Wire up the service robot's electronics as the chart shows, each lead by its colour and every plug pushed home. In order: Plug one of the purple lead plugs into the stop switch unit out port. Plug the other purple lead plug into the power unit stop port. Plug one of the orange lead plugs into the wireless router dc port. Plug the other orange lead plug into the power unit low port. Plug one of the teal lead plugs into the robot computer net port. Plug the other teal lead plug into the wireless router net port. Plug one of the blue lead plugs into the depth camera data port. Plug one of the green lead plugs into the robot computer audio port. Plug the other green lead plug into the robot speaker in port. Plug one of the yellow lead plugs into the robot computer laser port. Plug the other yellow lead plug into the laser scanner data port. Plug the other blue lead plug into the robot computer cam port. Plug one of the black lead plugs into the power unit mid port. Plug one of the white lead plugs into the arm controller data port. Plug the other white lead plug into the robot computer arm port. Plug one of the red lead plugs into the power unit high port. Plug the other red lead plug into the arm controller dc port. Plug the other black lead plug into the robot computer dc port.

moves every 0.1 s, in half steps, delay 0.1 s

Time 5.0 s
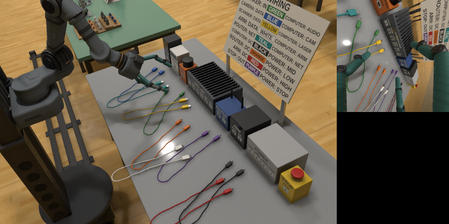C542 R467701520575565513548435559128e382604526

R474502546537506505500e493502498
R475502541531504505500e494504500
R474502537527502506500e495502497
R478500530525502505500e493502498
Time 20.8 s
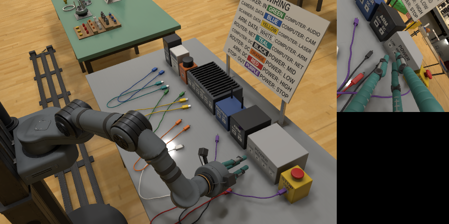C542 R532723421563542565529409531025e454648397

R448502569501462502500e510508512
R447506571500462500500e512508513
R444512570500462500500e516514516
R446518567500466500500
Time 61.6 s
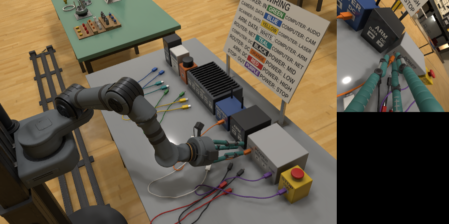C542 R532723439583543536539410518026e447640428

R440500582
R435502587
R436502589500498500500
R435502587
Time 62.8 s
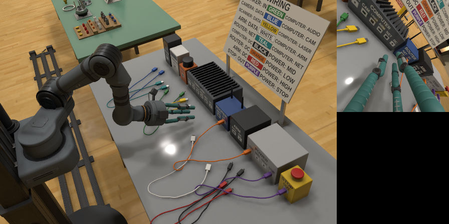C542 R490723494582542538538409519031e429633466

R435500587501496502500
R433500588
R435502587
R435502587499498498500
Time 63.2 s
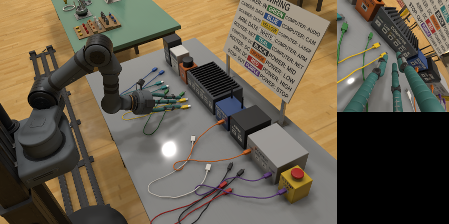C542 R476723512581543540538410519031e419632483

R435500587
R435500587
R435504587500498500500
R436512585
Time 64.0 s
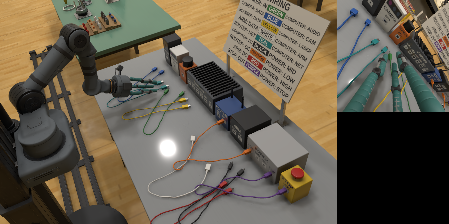C542 R450727547580542542537409520031e390636516

R488512516
hold
hold
hold
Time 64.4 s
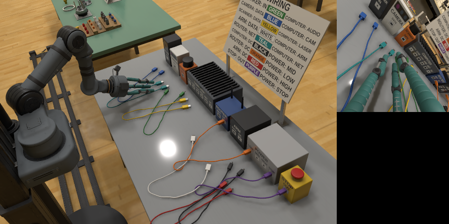C542 R446730552580542542537409520031e386639520

hold
R517500507502506499500
R534500516502512499500
R545502524501514502500e492506507
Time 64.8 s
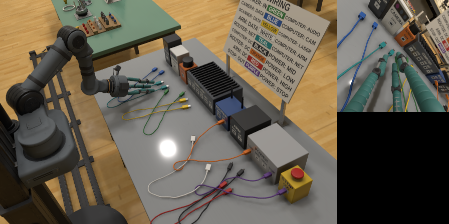C542 R448729552581542541538409519031e386640521

R550504524501514502500e498512507
R540510519e512518511
R528522514500502500500e518524511
R514528506e515526508
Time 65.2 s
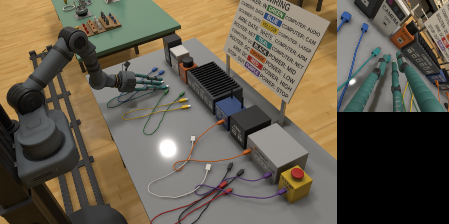C542 R457731557584542533540409515031e386642523

R503526501e508524506
R498516501e506516506
R500506500500500500478e503504503
hold
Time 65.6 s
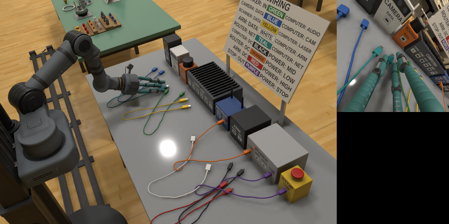C542 R459736558585542533539409515031e389647525

R503504501
hold
hold
hold
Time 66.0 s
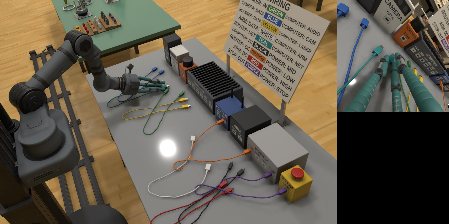C542 R459736558584542533539409515022e389647525

hold
hold
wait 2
R503482497
R507460489
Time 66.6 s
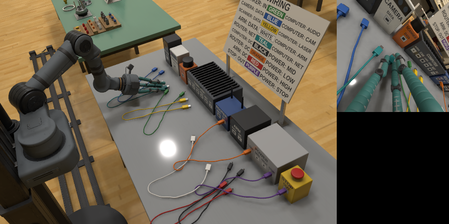C542 R459736558584542533540409515022e389647525

R514442479
R521436468
R533448452500498500500
R542468434500496500500
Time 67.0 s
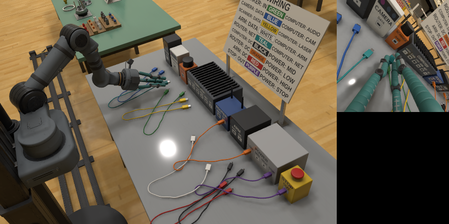C542 R462725554584542533540409515022e389636519

R551486421500496500500
R557498413500496500500
R559502408500494500500
R559502408500494500500
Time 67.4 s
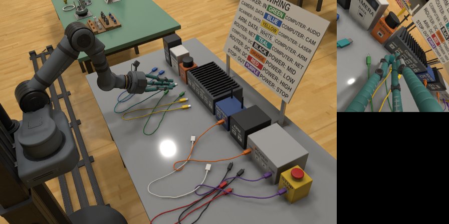C542 R473721538583543535539410516022e401631506

R559500406500494500500
R556502411
R552514425500496500500
R547526443
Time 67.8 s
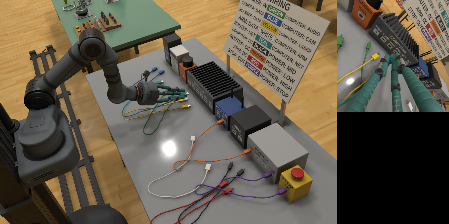C542 R485721518582543538539410518022e415631488

R542534466
R535534485
R530520501
R524506509
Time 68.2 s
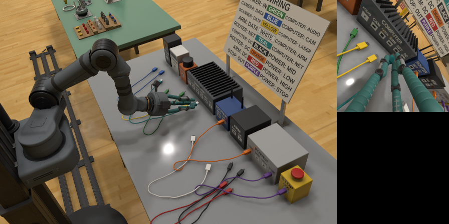C542 R494727510582542539538409519022e426638480

R514500506
hold
hold
hold
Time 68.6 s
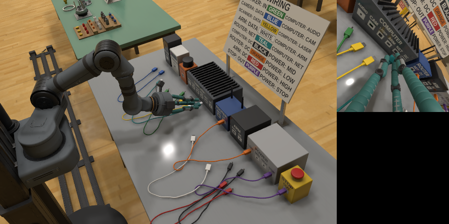C542 R498728511582543539538410519022e427639481

hold
R509498503
R516496505
R517496507
R516498505
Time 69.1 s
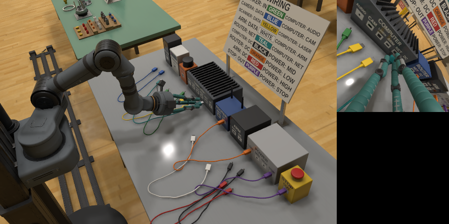C542 R500728511582543539538410519022e427639482

R514500506
R515500508
R515498508
R516500505
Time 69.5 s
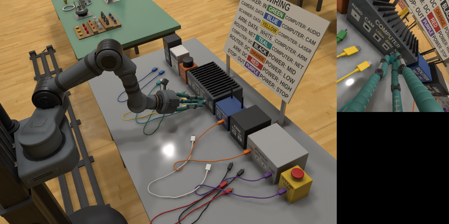C542 R503728513582543539538410519022e428639483

R519500509
R521500508
R526500511
R527500513
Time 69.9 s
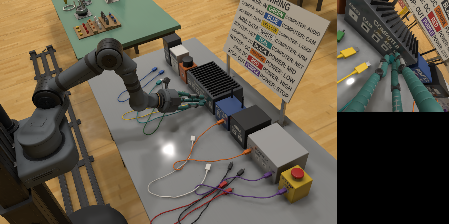C542 R505728514581544539539410519022e429639484

hold
R522500510501500496500
R512500505
R502500499
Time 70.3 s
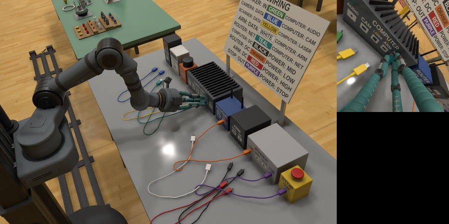C542 R505728514581544538540410519022e429639484

R500498500
R500498500
hold
hold
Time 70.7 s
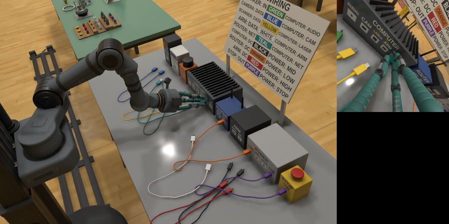C542 R505728514582543539539410519022e429639484

hold
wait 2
R500498500499500498510
hold
hold
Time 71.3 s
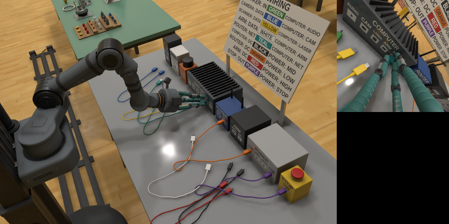C542 R505727514582543538538410519025e429639484

hold
R497500499
R488490495
R475476493
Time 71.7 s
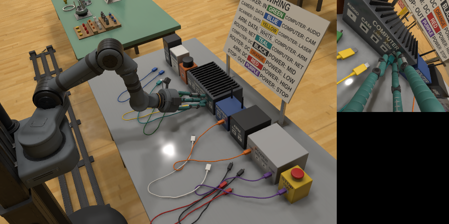C542 R505727514582543538538410519032e429639484

R463474503
R452484521
R438494544
R427498561500498500500
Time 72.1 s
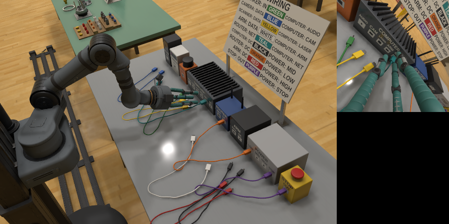C542 R496723516582543539538410519032e423634485

R418500567500494500500
R417502568500492500500
R415502569500492500500
R413500571502492499500
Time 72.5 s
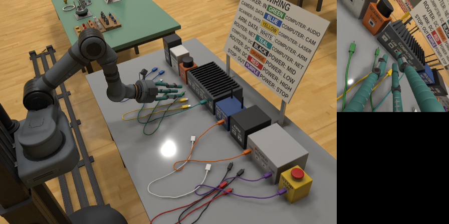C542 R478723530580543542537410521032e412633495

R413500571502490499500
R413502571500490500500
R417506570500490500500
R417512570500490500500
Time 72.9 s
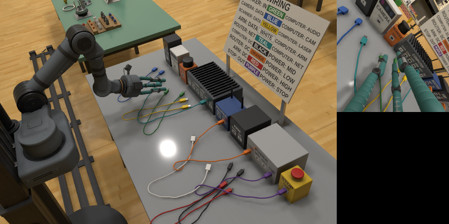C542 R459723546577542548536409523032e399633506

R429518560500494500500
R438524551500496500500
R453524538
R468520525500498500500
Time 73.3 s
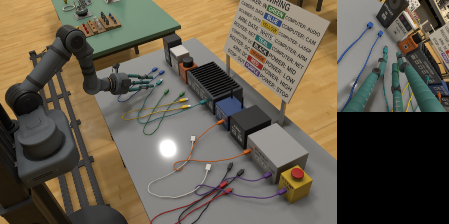C542 R444727558574542552535409524032e387637516

R483512514
hold
R500502500
hold
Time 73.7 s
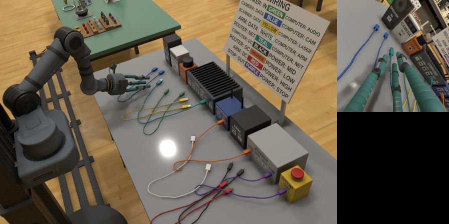C542 R441729560574542552534409524032e383639519

hold
hold
R513500507500488500500
R524500516500474500500
R530502516501466502500
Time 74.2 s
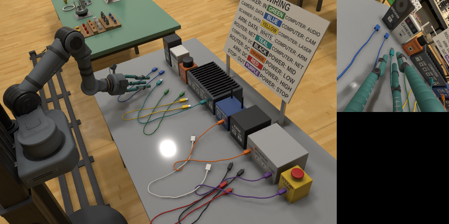C542 R442729561573542555533409525032e386640518

R526500517501462502500
R527498519500466500500
R531500520500472500500
R533512519500482500500
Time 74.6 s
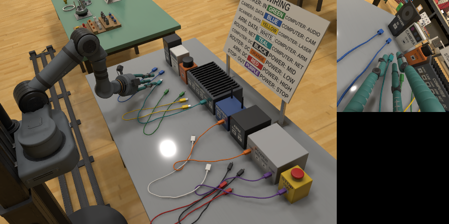C542 R448729565557542570527409533032e402639511

R529522514
R515528508
R505526503
R500516500
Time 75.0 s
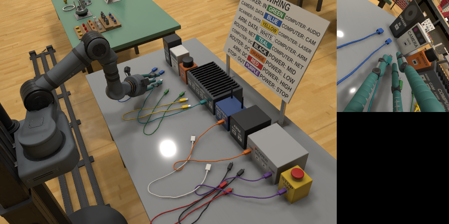C542 R454734568552542574524409535032e410644510

R500506500500500500478
hold
R501502502
hold
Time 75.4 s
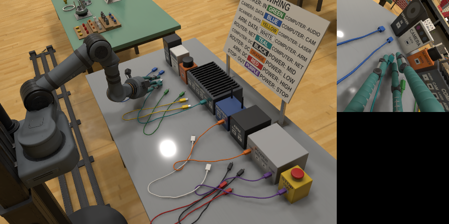C542 R454736568552542575524409535025e411646510

R501500502
hold
hold
hold
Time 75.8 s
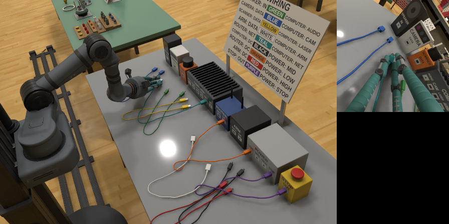C542 R454736568552542574524409535022e411646510

hold
R503480495
R507460487
R512442477
R521434466
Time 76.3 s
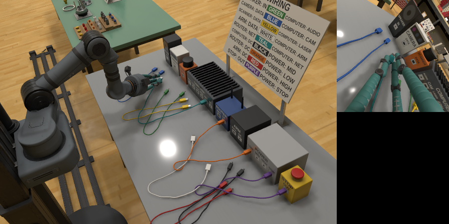C542 R455730566552542574524409535022e410642509

R533446446501506502500
R542466428501512502500
R551486415502516499500
R555496407501520497500
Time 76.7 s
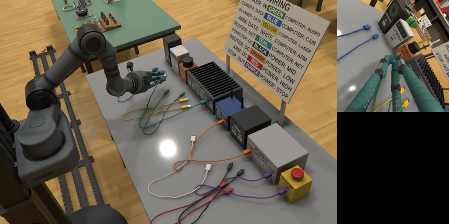C542 R462720554556543571527410533022e411631499

R556500403500522500500
R555500401500524500500
R555500401500526500500
R555502401500528500500
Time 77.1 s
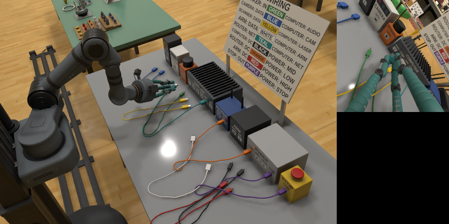C542 R474720533567542561531409528022e418630488

R555502401500528500500
R554500404500526500500e512500458
R555498401498524501500e512500457
R553500402498522501500e515498453
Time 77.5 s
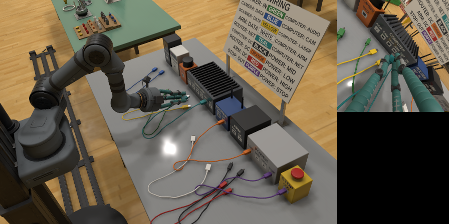C542 R486720512578542547536409521022e422630478

R554500404499520498500e521504454
R554504405500518500500e522508451
R548512420500510500500
R543522436500504500500
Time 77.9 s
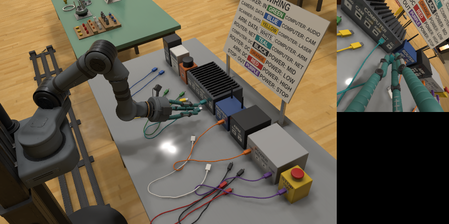C542 R498721491583542536539409517022e426631468

R541532462
R537534484
R532524501
R524508509
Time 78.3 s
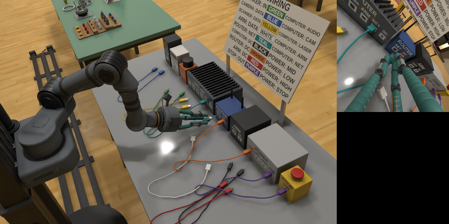C542 R506727484584542535539409516022e433637461

R513500507
R505498503
hold
hold
